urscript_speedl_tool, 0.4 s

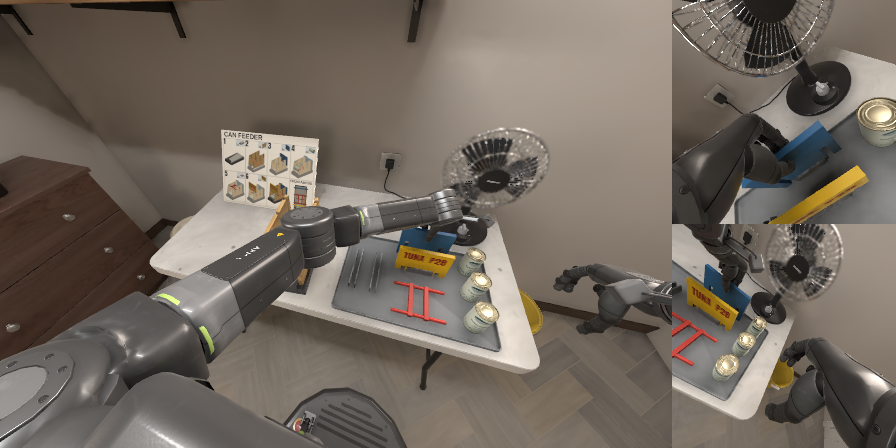R 440 414 184, 0 100 0, 28 0 96, 68, tips 15 6 124, 24 88 126, 7 89 125, -10 40 66, -21 39 60. L 281 531 467, 0 100 0, -35 0 -94, 7, tips 16 -34 125, 22 -57 127, 3 -55 125, -10 -40 66, -21 -39 59. Base. Head 20 43. Camera 645, -1 71 70, 100 2 0

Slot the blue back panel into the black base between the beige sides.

speedl(in_tool([0.028, 0.009, 0.015, 0.00, 0.00, 0.00]), a=5) # right
rq_move(76) # right
set_thumb([0.000, 0.000, 0.000]) # right
set_index([0.000, 0.000, 0.000]) # right
set_middle([0.000, 0.000, 0.000]) # right
set_ring([0.000, 0.000, 0.000]) # right
set_little([0.000, 0.000, 0.000]) # right
speedl(in_tool([-0.003, -0.001, -0.090, 0.00, 0.01, 0.00]), a=5) # left
rq_move(255) # left
set_thumb([0.000, 0.000, 0.000]) # left
set_index([0.000, 0.000, 0.000]) # left
set_middle([0.000, 0.000, 0.000]) # left
set_ring([0.000, 0.000, 0.000]) # left
set_little([0.000, 0.000, 0.000]) # left
set_base([0.000, 0.000, 0.000])
set_head([0.00, 0.00])
